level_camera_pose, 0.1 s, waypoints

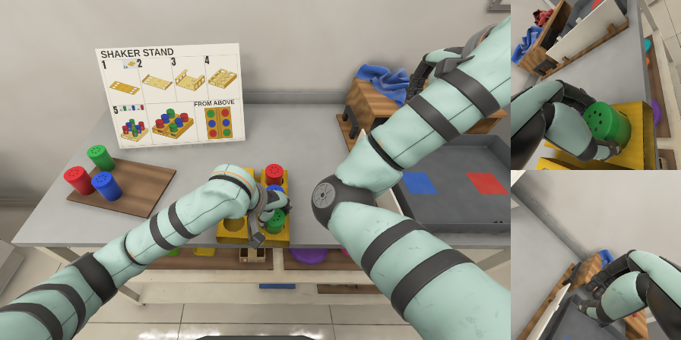R 291 236 373, 1 99 14, 5 -14 99, 12, tips 13 27 104, 17 52 106, 3 52 105. L 42 486 269, 0 100 0, -80 0 -60, 41, tips 14 -12 105, 18 -67 105, 3 -65 105. Base. Head 0 42. Camera 1368, 0 76 65, 100 0 0
R573559343501599514505486599012t500500500i500500500m500500500 L511621317500600500420500440041t500500500i500500500m500500500 B500500500 E500500

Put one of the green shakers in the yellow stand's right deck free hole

R573559343502599514505486599014t501498500i500500499m500502500 L511622317500600500420500440046t500501500i500498500m500496500 B501500500 E497498
